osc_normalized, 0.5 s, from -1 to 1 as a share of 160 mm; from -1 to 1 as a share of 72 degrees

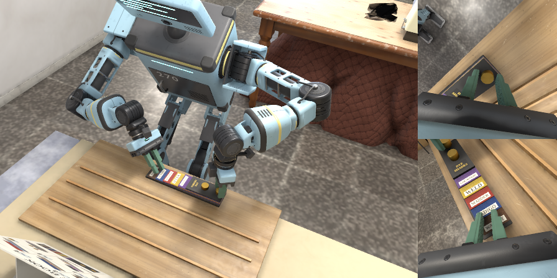R 498 111 790, 24 63 -74, 93 -36 0, 16. L 508 337 812, 1 0 -100, 83 56 0, 33. Camera 1271 534 1723, -71 -23 -67, -38 92 8

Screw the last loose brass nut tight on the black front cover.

[0.000, 0.000, 0.000, 0.000, 0.000, 0.000, 0.71, 0.000, 0.002, -0.003, 0.000, 0.000, 0.003, 0.96]
